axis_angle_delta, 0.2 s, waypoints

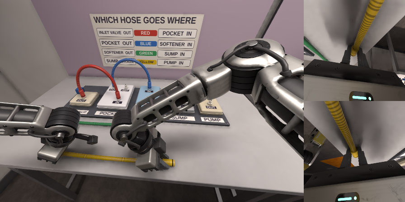R 294 -44 865, -4 -53 -85, 100 -9 0, 20. L 325 330 865, 4 53 -84, -100 8 0, 20. Base. Head 0 39. Camera 125 0 1264, 78 0 -63, 0 -100 0

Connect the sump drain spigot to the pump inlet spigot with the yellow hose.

right position: 0.1 -0.2 0.3; rotation: 0.89 -0.45 0.00 1.1; gripper: 0.0
left position: 0.2 -0.2 0.4; rotation: -0.95 -0.32 0.00 1.6; gripper: 0.0
base: 0.0 0.0 0.0
